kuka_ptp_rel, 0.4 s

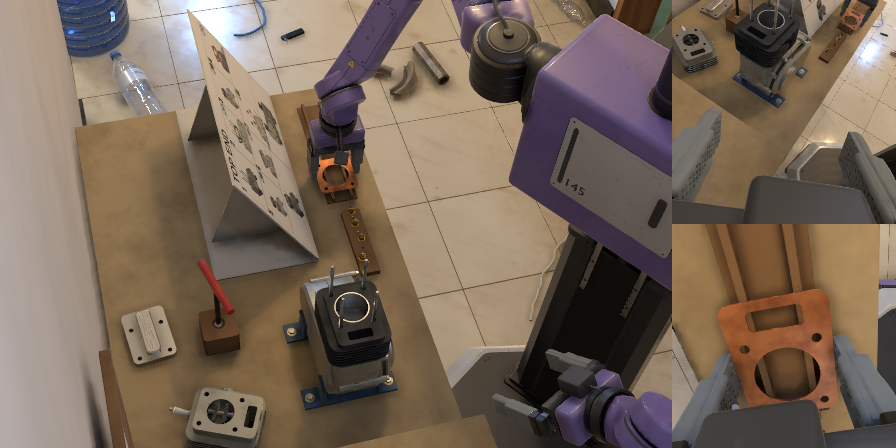R joints 83 130 40 111 57 43 -77, 82 -540 22, 1 0 -100, -83 55 -1, 74. L joints 104 65 70 124 -29 -52 -49, 394 63 355, -10 -80 -59, -99 13 0, 94. Torso joints 829. Base. Camera 1100 268 1592, -47 -37 -80, -66 75 5

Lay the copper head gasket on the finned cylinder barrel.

R: PTP_REL {A1 -3.72, A2 3.11, A3 5.43, A4 4.14, A5 0.55, A6 3.02, A7 0.51}
R: GRIP(69.0)
L: PTP_REL {A1 -0.01, A2 0.16, A3 0.00, A4 0.07, A5 0.03, A6 -0.06, A7 -0.08}
